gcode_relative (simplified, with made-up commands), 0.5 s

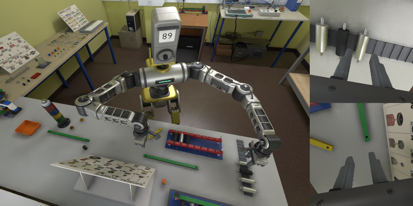R 400 -179 927, 0 0 -100, 92 -40 0, 28. L 575 367 853, 0 0 -100, -92 40 0, 33. Base. Camera 779 -160 1665, -66 9 -74, 18 98 -4

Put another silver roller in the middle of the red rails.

T2 G91 G1 X0.2 Y1.6 Z-31.8
